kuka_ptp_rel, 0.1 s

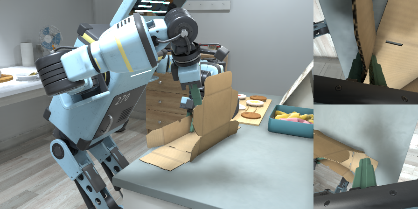R joints 144 62 -91 87 120 -94 14, 528 -340 241, 9 42 -90, 32 -87 -37, 0. L joints 113 33 -87 124 -93 73 -12, 378 31 18, -7 -34 -94, 98 -21 0, 14. Torso joints 354. Base. Camera 780 -1100 447, -42 87 -27, 90 44 1

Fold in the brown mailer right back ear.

L: PTP_REL {A1 -0.10, A2 -0.11, A3 -0.04, A4 -0.43, A5 -0.02, A6 -0.05, A7 -0.33}
L: GRIP(8.3)
